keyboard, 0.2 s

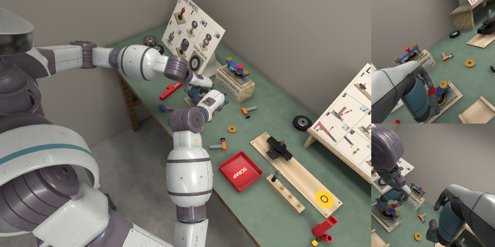R 121 804 671, 31 89 34, 58 -46 67, 15, tips 24 33 133, 25 84 135, 9 54 93. L 73 937 847, 1 100 -1, -90 0 -44, 10, tips 25 -37 133, 27 -78 135, 9 -56 79. Base. Camera 1855, 0 80 60, 100 0 0

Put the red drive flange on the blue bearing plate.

R> x1 L> thumb 0 5 1 index 0 -4 0
